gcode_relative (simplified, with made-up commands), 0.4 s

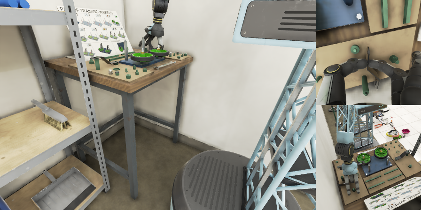R 711 -396 827, 15 -4 -99, 95 -28 16, 0, tips 0 -14 157, 30 119 161, 0 9 159, -30 120 161. Base. Camera 149 586 1012, 40 -78 -49, -88 -48 3

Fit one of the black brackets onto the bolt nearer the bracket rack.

G91 G1 X2.8 Y2.1 Z-0.7
M100 (index) 0.0 -9.6 6.2
M100 (middle) 0.0 -1.0 -0.4
M100 (ring) 0.0 -5.5 3.6
